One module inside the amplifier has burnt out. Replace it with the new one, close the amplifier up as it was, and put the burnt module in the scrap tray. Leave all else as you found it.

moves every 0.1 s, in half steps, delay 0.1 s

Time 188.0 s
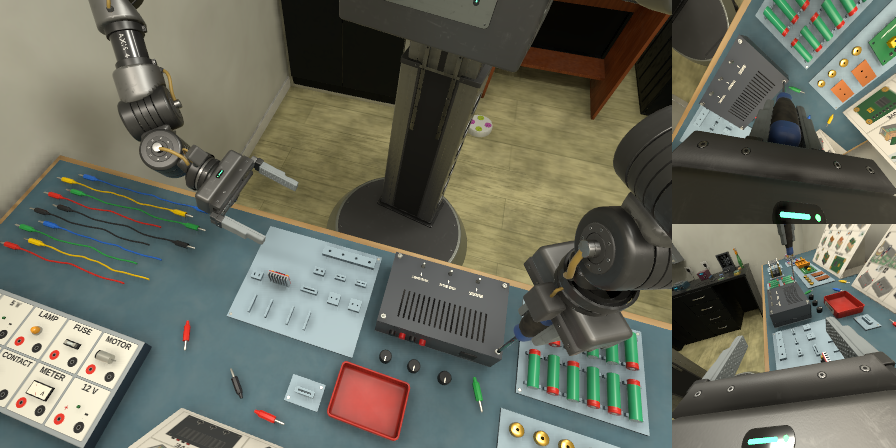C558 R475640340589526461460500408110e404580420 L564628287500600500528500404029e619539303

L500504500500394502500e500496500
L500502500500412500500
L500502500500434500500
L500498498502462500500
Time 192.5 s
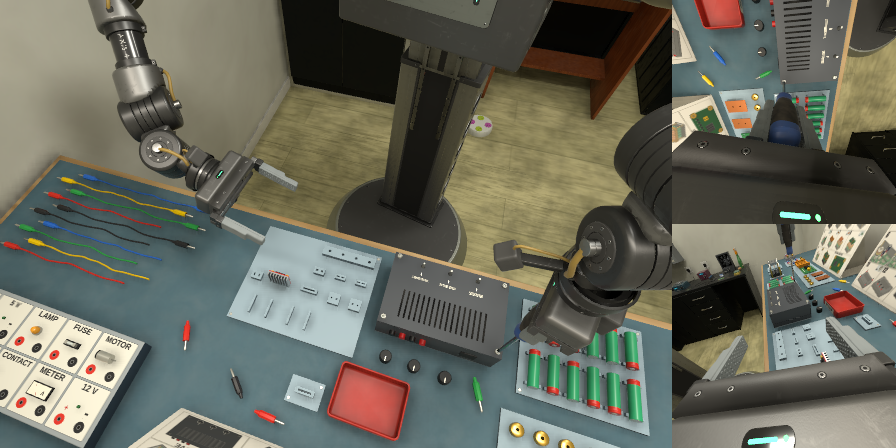C558 R475640340589526461460500408110e404580420 L564628286500600500558500581029e617534305

L500504500500480500500
L500504500502458500500
L500504500500428500500
L500506500500406502500e504506498
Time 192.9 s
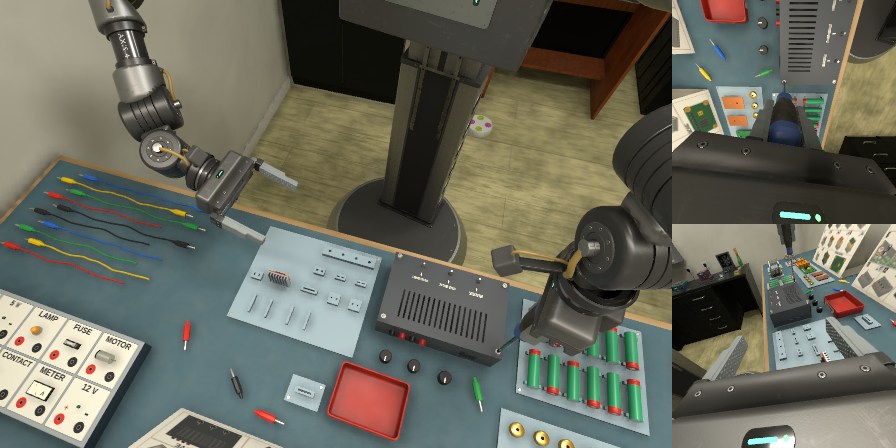C558 R475640340589526461460500408110e404580420 L564628286500600500547500588029e618536304

L500506500500394502500e502504498
L502506500500390502500e504508498
L500504500502390500500e504514497
L500504500502390500500e504516497
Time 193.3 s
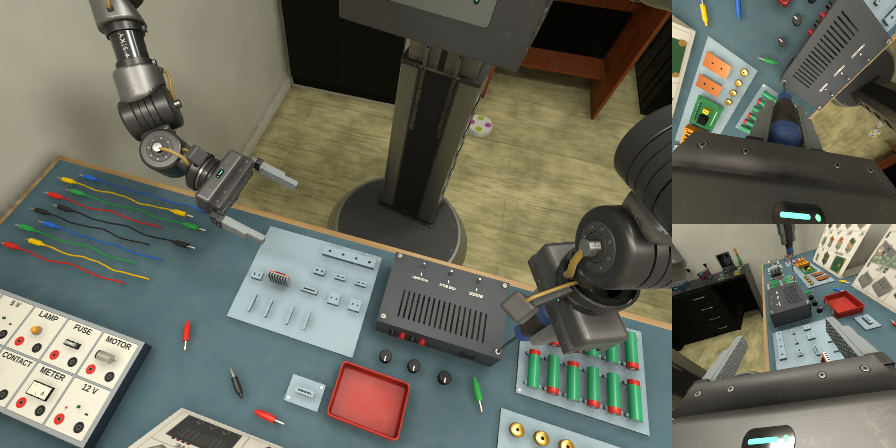C558 R475639340589526461460500408110e404580419 L564628287500600499491501600029e618537304

L500504500500390500500e504514497
L500504500500390502500e504514498
L500504500500390502500e502506500
L500504500500388502500e502504500
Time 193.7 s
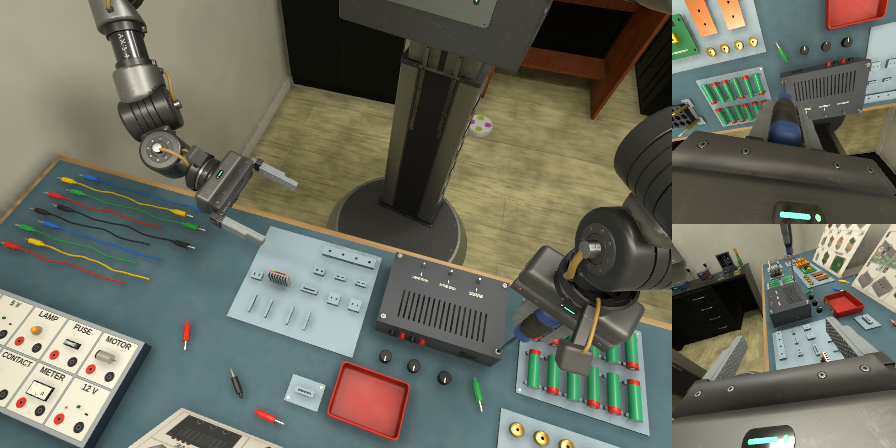C558 R475640340589526461460500408110e404580419 L564628286500600500421500561029e619540303

L498504500500390500500e498496500
L498504500500390500500e498494500
L500504500500392500500
L500504500500390502500
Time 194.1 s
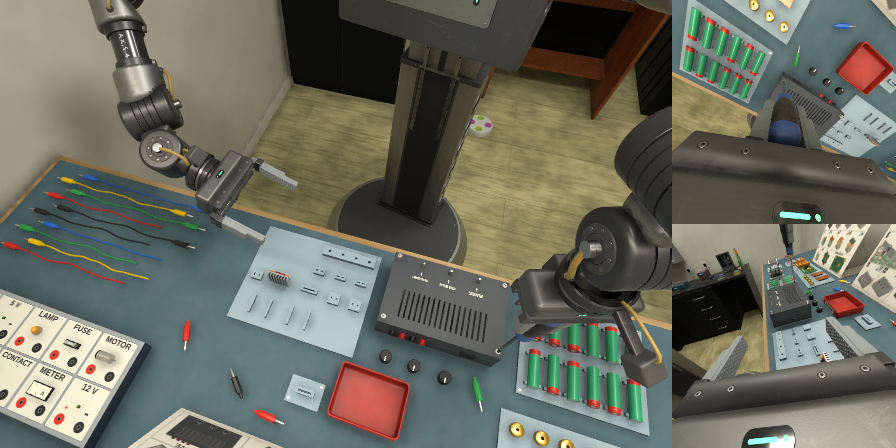C558 R475640340589526461460500408110e404580420 L564628286501600500400500491029e619539303

L500504498500388502500e504506500
L500504498500390502500e498492502
L498504498500390500500e498494502
L498504500500390500500e500504498
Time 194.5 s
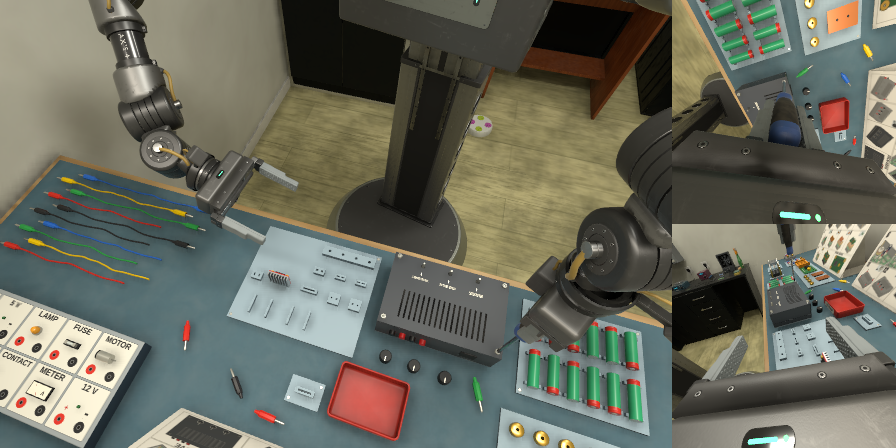C558 R475640340589526461460500408110e404580420 L564628286500600500433500426029e619539303

L498504500500390500500e502510498
L500504500500390502500e502496500
L500504500500390502500e502494502
L500502502500390502500e504500500
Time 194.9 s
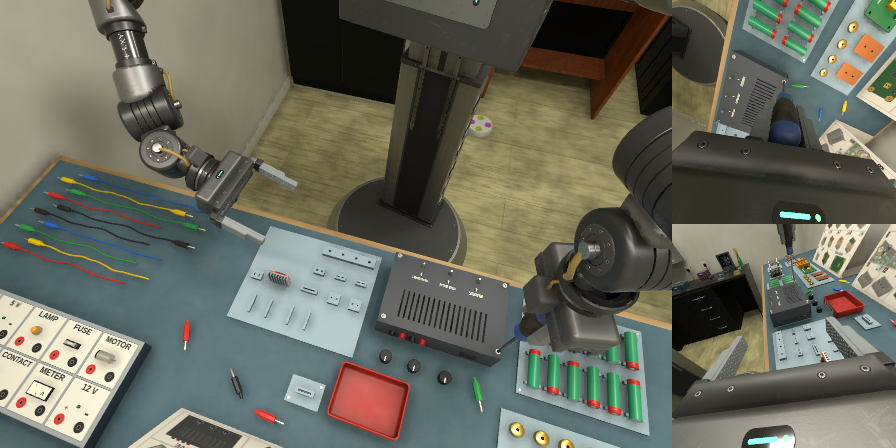C558 R475640340589526461460500408110e404580420 L564628286501600500500500400029e618539303

L500502500500392500500e504512498
L500504500500394500500e506514497
L500502500500410502500e502506498
L500502500500434502500e500490502
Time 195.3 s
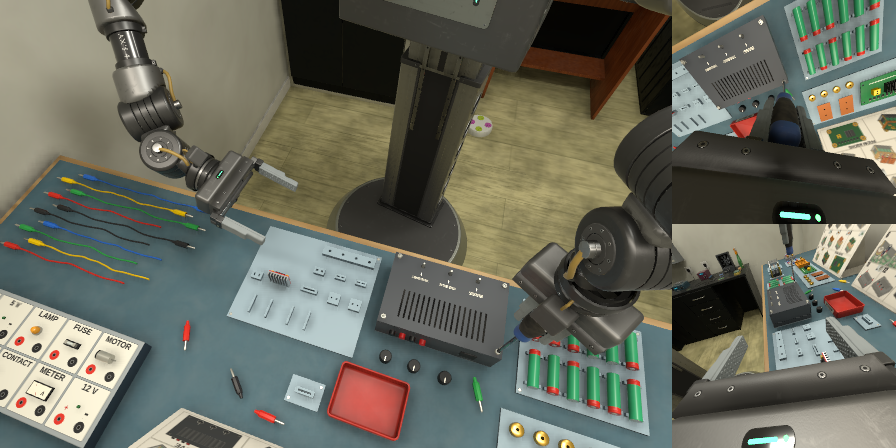C558 R475640340589526461460500408110e404580420 L564628286501600500567500426029e619540303

L500498500500464502500e498486504
L498494498e496488503
L498490498
L500488500500504500500
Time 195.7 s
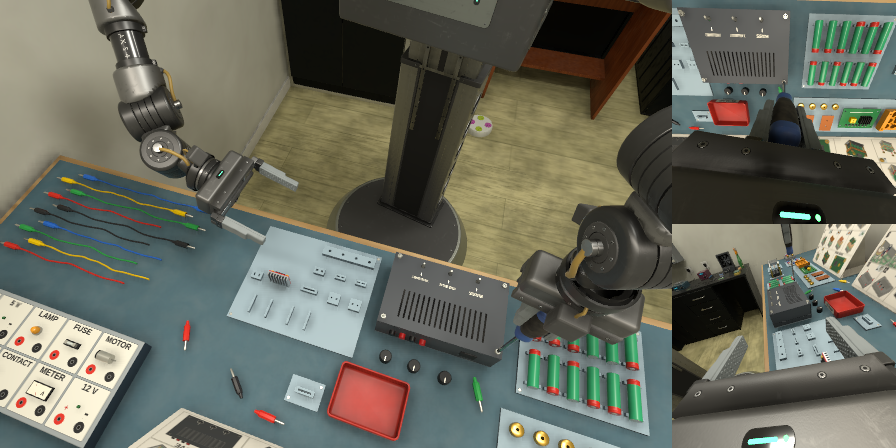C558 R475640340589526461460500408110e404580419 L564628287500600500587500450029e619538304

L502492502500520500500
L502496500500542500500
L500500498500572500500
L498500500500594500500
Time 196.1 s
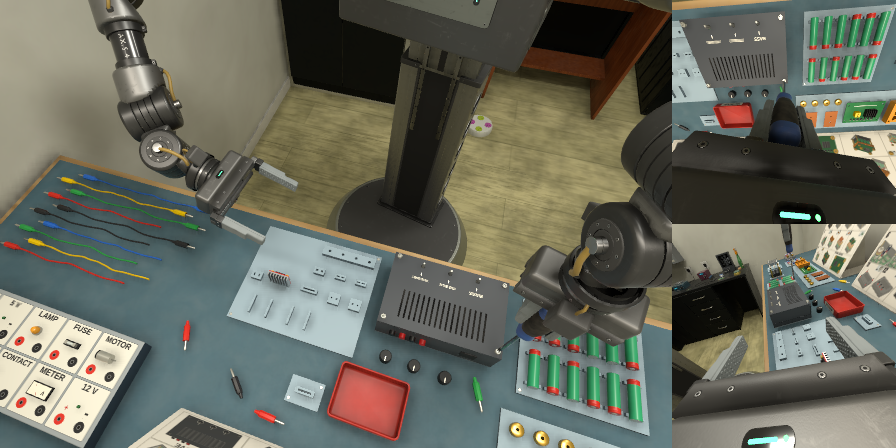C558 R475640340589526461460500408110e404580420 L564626286500600500579500439029e619537304

L498500500500604500500
L500498502500606500500
L502498502500608500500
L502498502500608500500e496486503
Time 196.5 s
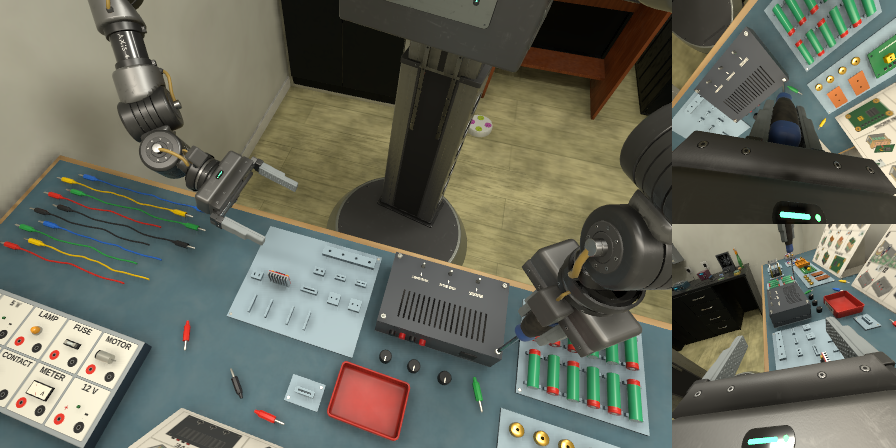C558 R475640340589526461460500408110e404580420 L564627286500600500524500403029e619536304

L500500500500608500500e493484505
L498500502498608500500e493484505
L498498502498610500500e496488503
L500498502500610500500e502502498
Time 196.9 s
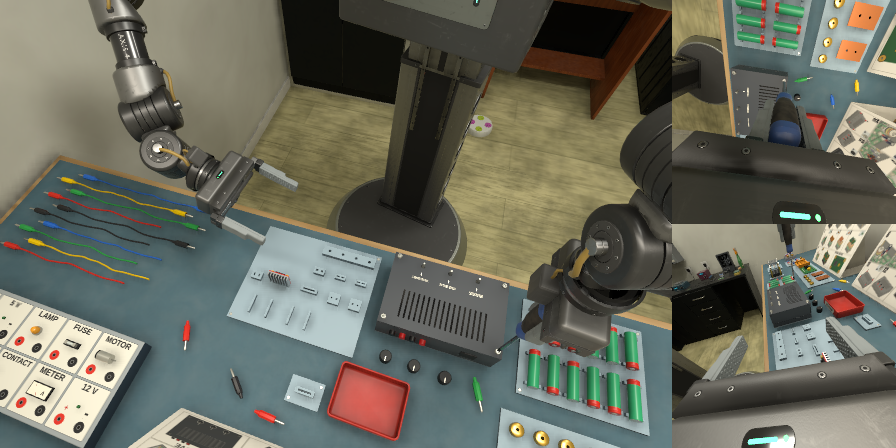C558 R475640340589526461460500408110e404580420 L564627286500600500453500412029e618534305

L502500500500608500500
L502502500500606500500
L500500500500608500500
L498498500500608500500
